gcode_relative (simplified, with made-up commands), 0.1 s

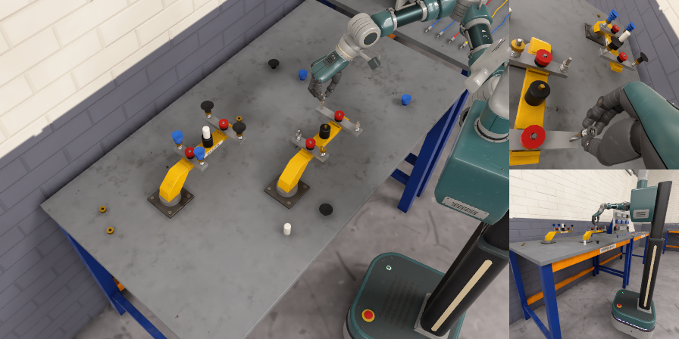R 500 -131 1034, 2 1 -100, 63 78 2, 6, tips 15 36 124, 24 58 125, 6 58 125, -10 43 56, -22 41 51. Base. Camera 151 895 2155, 29 -50 -82, -88 -48 -2

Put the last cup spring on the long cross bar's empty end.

G91 G1 X0.0 Y0.0 Z0.0 A0.0 B0.0 C0.0 S0.0
